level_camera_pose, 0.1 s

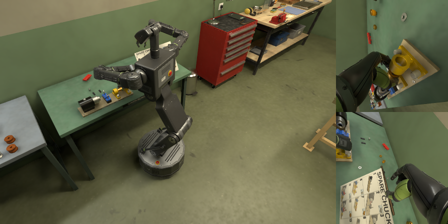R -242 825 1680, -1 100 1, -100 -1 4, 23, tips 15 21 124, 15 73 125, 6 43 74, -10 40 66, -21 39 59. L -421 1071 1361, -34 76 -56, 64 -25 -73, 31, tips 16 -22 124, 23 -70 125, 6 -67 125, -10 -43 56, -22 -42 51. Base. Camera 1980, 0 71 71, 100 0 0
R439706670499600501400499504023t500500500i500500500m500500500r500500500l500500500 L395768590466576444564475427031t500500500i500500500m500500500r500500500l500500500 B500500500

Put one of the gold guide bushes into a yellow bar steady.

Rl501500500 L394768590466576444564475427016t502478494i498513496m499508497
